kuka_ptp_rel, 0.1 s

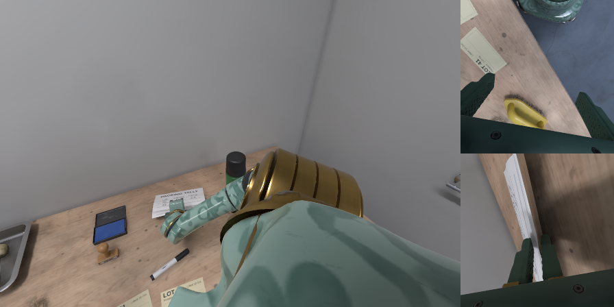R joints 14 52 -51 85 13 -85 48, 407 -527 35, 43 -71 -56, -31 47 -83, 12. L joints 97 5 -113 102 113 -80 118, 348 -26 212, 0 0 -100, 0 100 0, 110. Torso joints 494. Camera 52 -84 688, 25 -77 -58, -95 -31 0

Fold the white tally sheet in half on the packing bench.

R: PTP_REL {A1 -0.19, A2 -0.15, A3 0.13, A4 0.35, A5 0.15, A6 -0.62, A7 0.14}
R: GRIP(19.8)
